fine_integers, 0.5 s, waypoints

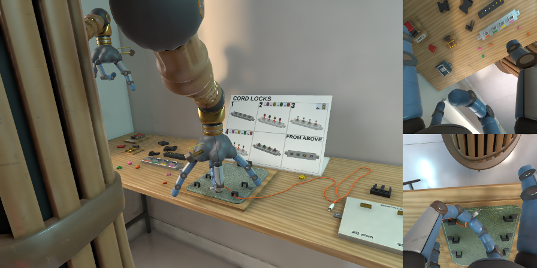R 338 -197 41, 0 0 -100, 89 46 0, 1, tips 0 -10 162, 129 0 170, 0 10 162, -129 0 170. L 578 341 344, 0 0 -100, 0 -100 0, 195, tips 0 110 179, 144 0 159, 0 -110 179, 26 0 114. Base. Camera -325 -431 419, 89 36 -27, 36 -93 -8
33812,-19743,4078,16340,26803,60,53,0,-972,16208,12911,-4,16993,15,1041,16238,-12911,-22,16979,57761,34121,34366,31408,1,-32,19540,0,10995,17877,14442,0,15908,-1,-10986,17877,2600,1,11386,0,0,0

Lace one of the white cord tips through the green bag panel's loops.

34942,-19699,4086,20275,23963,3,0,0,-796,16046,12918,-4,16944,-53,828,16112,-12895,-22,16987,57747,34103,34379,31406,6,-17,19540,0,10978,17881,14639,0,15761,-1,-10987,17877,2606,1,11356,0,13,3
